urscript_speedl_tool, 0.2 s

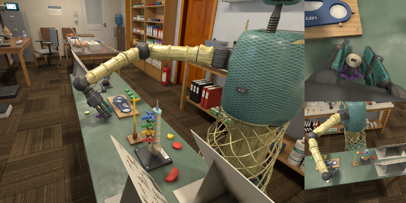R -253 537 922, 56 83 3, 6 0 -100, 39. Base. Camera 1316, 2 44 90, 100 -3 0

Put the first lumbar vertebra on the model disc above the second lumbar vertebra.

speedl(in_tool([0.131, 0.027, -0.136, 0.00, 0.00, 0.00]), a=5)
rq_move(189)
set_base([0.000, 0.000, 0.00])
